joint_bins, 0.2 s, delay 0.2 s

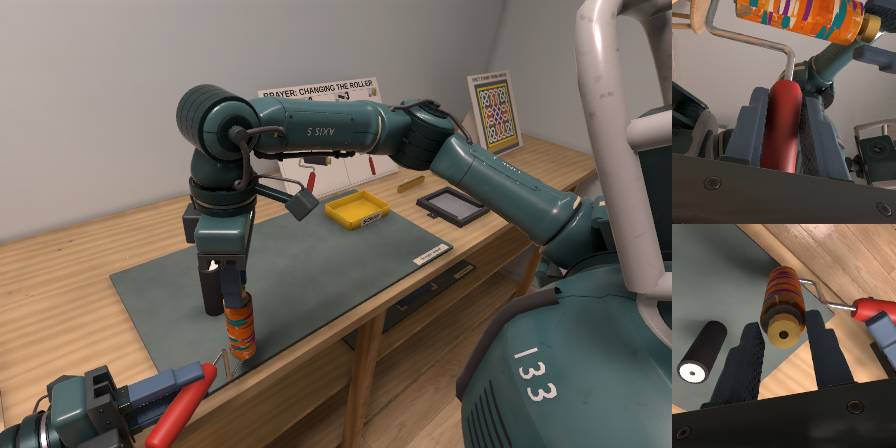R joints 107 3 -84 76 -75 100 -144, 440 56 974, 0 0 -100, -63 77 0, 32. L joints 48 47 -48 83 153 -90 5, 418 147 904, -41 -91 2, 3 1 100, 24. Torso joints 256. Base. Camera 160 284 1301, 44 -72 -54, -82 -56 7

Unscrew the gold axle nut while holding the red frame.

132 129 123 128 133 124 192 74 128 128 128 128 128 128 128 20 128 128 128 128
